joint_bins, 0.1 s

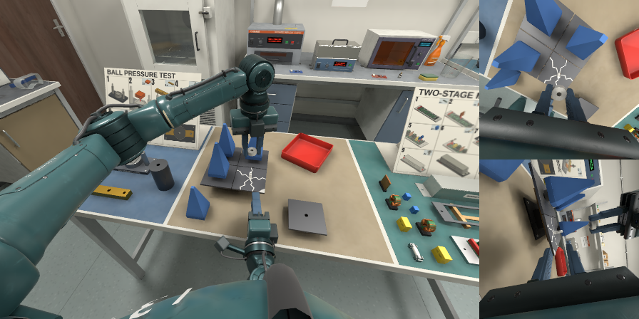R joints 11 14 -67 109 -65 -60 -12, 428 31 77, 98 18 -6, 6 0 100, 28. L joints 80 15 -69 76 75 -105 77, 528 59 173, 1 0 -100, 34 -94 0, 26. Torso joints 401. Base. Camera 111 15 516, 73 14 -67, 18 -98 0

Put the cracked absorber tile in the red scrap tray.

130 125 129 122 128 130 130 64 128 128 128 128 128 128 128 50 128 128 128 128
